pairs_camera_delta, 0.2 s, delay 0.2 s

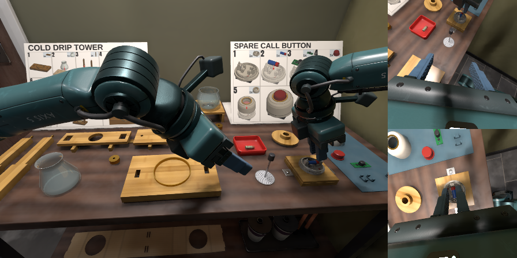R 306 58 442, 42 74 53, 5 56 -83, 16. L 65 41 327, 65 43 62, 39 52 -76, 78. Base. Camera 363, 0 -83 -56

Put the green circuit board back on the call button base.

R: position x=+36 y=-6 z=+2 rotation rx=-0.3 ry=-3.2 rz=+5.6 grip=+8 | L: position x=+0 y=+0 z=+0 | base forward=+0 left=+0 turn_left=+0.0
